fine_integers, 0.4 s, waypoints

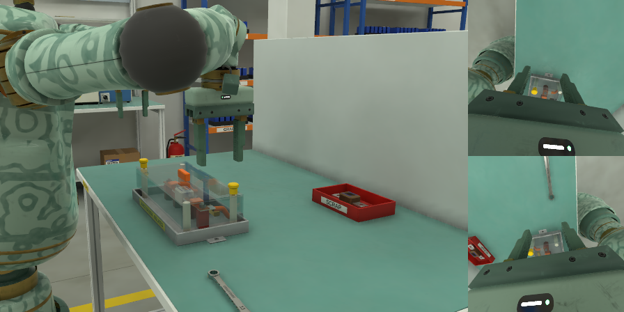R 362 -304 212, 1 0 -100, -100 1 -1, 60. L 367 291 218, 0 0 -100, 100 0 0, 60. Base. Camera 25 -1007 392, 45 87 -22, 89 -46 0
36185,-30434,21248,-22061,22240,-34,6044,36716,29082,21809,22239,22138,-25,6045,0,0,0

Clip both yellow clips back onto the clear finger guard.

36133,-30575,21264,-22112,22299,-22,6044,36749,29203,21742,22278,22184,20,6045,0,8,2
